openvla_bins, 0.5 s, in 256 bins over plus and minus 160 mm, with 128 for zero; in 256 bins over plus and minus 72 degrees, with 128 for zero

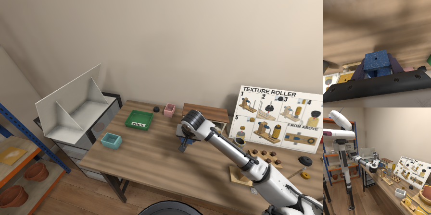R 130 159 648, 8 50 86, -97 -17 19, 56. Base. Camera 615, 0 -76 -65

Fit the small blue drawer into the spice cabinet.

135 111 148 128 128 128 107 128 128 128
